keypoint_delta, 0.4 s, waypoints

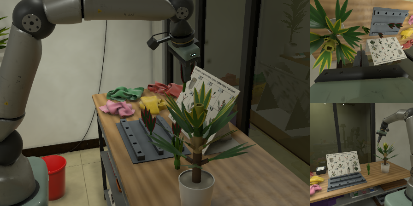R 90 290 954, 13 94 33, -41 -25 88, 2. Base. Camera 703, -1 37 93, 100 2 0

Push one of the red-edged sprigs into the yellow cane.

R553490380484492527486491517 B500500500
